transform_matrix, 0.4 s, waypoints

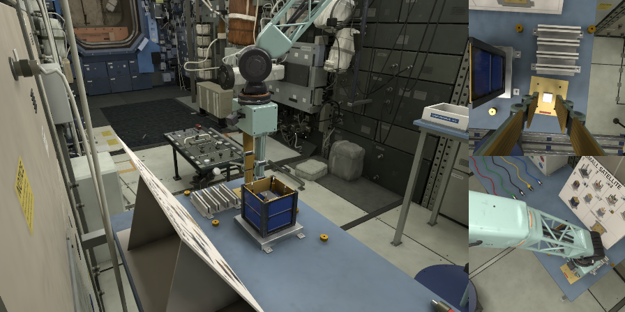R 807 -432 876, 0 1 -100, -8 -100 -1, 41. Camera 1262 250 1327, -45 -79 -42, -87 50 -1
matrix: 0.997 -0.080 -0.004 0.807 -0.080 -0.997 0.008 -0.432 -0.004 -0.007 -1.000 0.876; gripper: 0.041

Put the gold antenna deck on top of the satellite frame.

matrix: 0.997 -0.080 -0.001 0.805 -0.080 -0.997 0.000 -0.433 -0.001 0.000 -1.000 0.850
